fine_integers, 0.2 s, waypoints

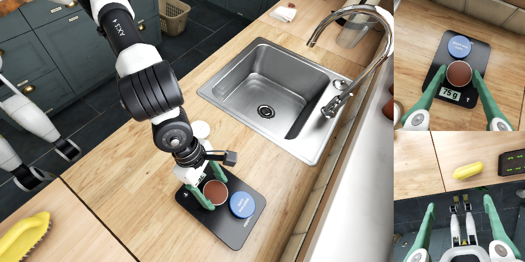R 510 -50 1164, 0 0 -100, 0 -100 0, 124. L 866 285 967, 49 9 -87, 18 -98 0, 66. Camera 896 118 1500, -29 45 -84, 78 62 6
51044,-5023,116375,-31415,1,-7,12400,86614,28473,96707,-29790,-2655,-7962,6641

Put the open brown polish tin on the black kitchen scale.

51018,-5013,116393,-31416,1,-9,12400,86612,28470,95406,-29786,-2658,-7998,6269
